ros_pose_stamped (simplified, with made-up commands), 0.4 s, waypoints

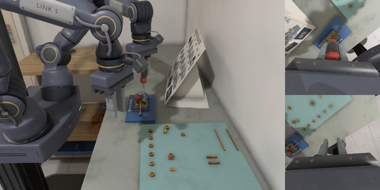R 408 -276 1046, 0 0 -100, -49 -87 0, 26. L 470 16 1031, 0 0 -100, -79 -62 -1, 29. Base. Camera 498 -761 1350, -4 88 -47, 100 2 -4
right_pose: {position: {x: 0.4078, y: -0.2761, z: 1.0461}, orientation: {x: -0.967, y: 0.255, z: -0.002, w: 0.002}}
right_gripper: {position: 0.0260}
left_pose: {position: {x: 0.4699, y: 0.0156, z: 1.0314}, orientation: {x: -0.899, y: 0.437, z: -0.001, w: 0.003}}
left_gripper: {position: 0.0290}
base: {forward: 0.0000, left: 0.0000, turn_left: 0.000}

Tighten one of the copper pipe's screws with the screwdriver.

right_pose: {position: {x: 0.4076, y: -0.2760, z: 1.0460}, orientation: {x: -0.967, y: 0.255, z: -0.001, w: 0.002}}
left_pose: {position: {x: 0.4708, y: 0.0170, z: 1.0297}, orientation: {x: -0.594, y: 0.804, z: 0.000, w: 0.001}}
left_gripper: {position: 0.0014}
